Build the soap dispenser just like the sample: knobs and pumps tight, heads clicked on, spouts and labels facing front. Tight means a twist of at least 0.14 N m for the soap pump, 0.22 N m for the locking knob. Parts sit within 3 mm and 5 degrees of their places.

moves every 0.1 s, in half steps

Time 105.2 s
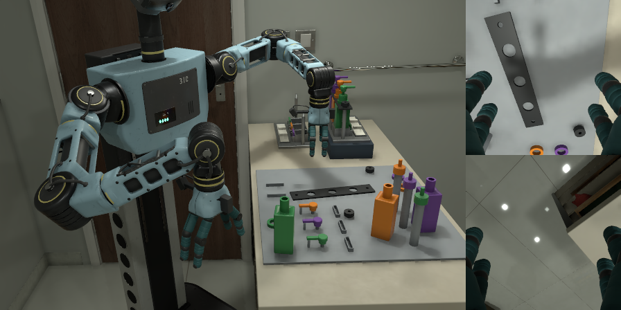C525 R485635429500600500565500576112t519434631i519566631m481566631r481434631e414608430 L562642560499600501512499599099t518557631i519443631m481443631r481557631e535580631

L471472372498500499500e559694379
L467468366498502499500e558616360
L463466360501506498500e560548356
L460466362e554508360
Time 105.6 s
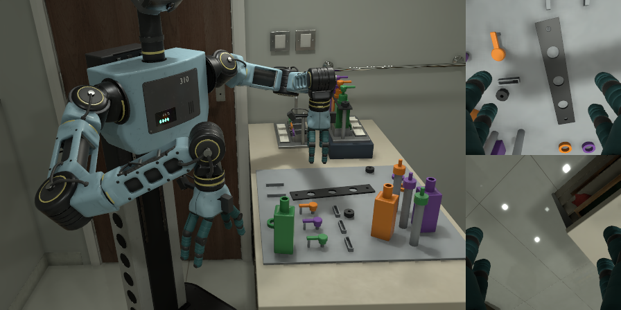C525 R485635429500600500565501576112t519434631i519566631m481566631r481434631e414608430 L558638541499600500512500599099t518557631i519443631m481443631r481557631e545605610

L454470367501506498500e545484370
L447476373498504499500e535470378
L439482379e528460386
L433488381498504499500e518452389
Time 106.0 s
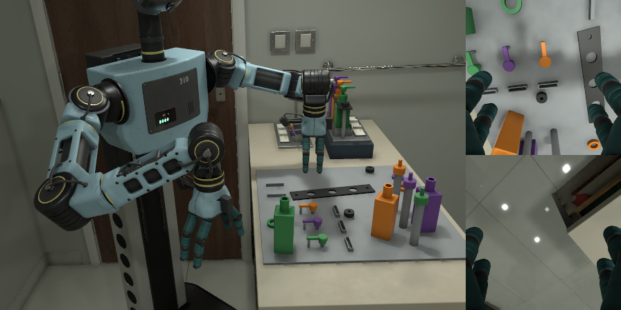C525 R485635429500600500565500576112t519434631i519566631m481566631r481434631e414608430 L551633518499600501515499599099t518557631i519443631m481443631r481557631e551602588

L429492386e511446392
L426494389e502442393
L423496390497502501500e490458390
L426500389e477476390
